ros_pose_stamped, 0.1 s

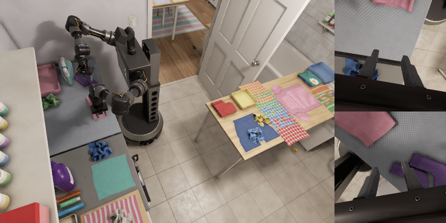R 422 -74 1012, 0 0 -100, 87 -49 0, 44. L 407 317 1003, 0 0 -100, -100 4 0, 44. Base. Camera 385 1174 2238, -30 -48 -83, -90 42 9
right_pose: {position: {x: 0.4222, y: -0.0736, z: 1.0121}, orientation: {x: 0.864, y: 0.503, z: 0.000, w: 0.001}}
right_gripper: {position: 0.0442}
left_pose: {position: {x: 0.4066, y: 0.3167, z: 1.0028}, orientation: {x: 0.694, y: -0.720, z: 0.000, w: 0.000}}
left_gripper: {position: 0.0443}
base: {forward: 0.0000, left: 0.0000, turn_left: 0.000}

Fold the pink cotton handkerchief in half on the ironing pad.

right_pose: {position: {x: 0.4221, y: -0.0734, z: 1.0122}, orientation: {x: 0.864, y: 0.504, z: 0.001, w: 0.001}}
left_pose: {position: {x: 0.4068, y: 0.3170, z: 1.0025}, orientation: {x: 0.694, y: -0.720, z: 0.000, w: 0.000}}
base: {forward: 0.0000, left: 0.0000, turn_left: 0.018}
